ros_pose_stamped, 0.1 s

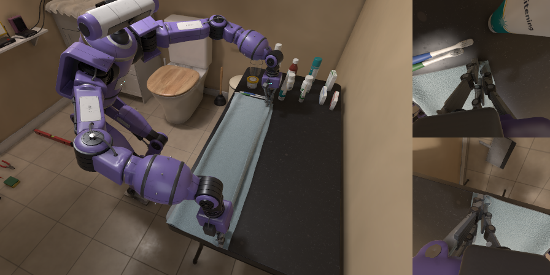R 742 -431 34, 19 0 -98, -98 -1 -19, 2. L 744 368 34, 10 0 -99, 99 0 10, 3. Camera 811 -735 833, -26 64 -72, 93 38 0
right_pose: {position: {x: 0.7421, y: -0.4309, z: 0.0345}, orientation: {x: -0.706, y: 0.702, z: -0.070, w: 0.068}}
right_gripper: {position: 0.0025}
left_pose: {position: {x: 0.7436, y: 0.3677, z: 0.0337}, orientation: {x: 0.708, y: 0.705, z: 0.035, w: 0.038}}
left_gripper: {position: 0.0026}

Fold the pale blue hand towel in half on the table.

right_pose: {position: {x: 0.7423, y: -0.4341, z: 0.0345}, orientation: {x: -0.703, y: 0.705, z: -0.070, w: 0.068}}
right_gripper: {position: 0.0296}
left_pose: {position: {x: 0.7434, y: 0.3708, z: 0.0337}, orientation: {x: 0.705, y: 0.707, z: 0.037, w: 0.034}}
left_gripper: {position: 0.0297}
